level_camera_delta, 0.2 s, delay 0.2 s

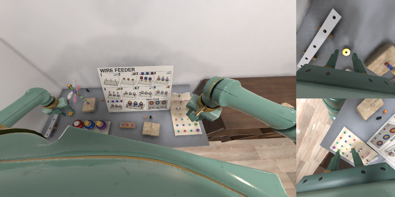R 215 446 170, 0 100 0, -80 0 60, 36. L -526 606 256, 1 100 0, 86 -1 51, 42. Base. Head 12 59. Camera 639, 0 86 52, 100 0 0

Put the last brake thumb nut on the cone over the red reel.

R500500500500500500499 L501504500500500500500 B500500500 E500500
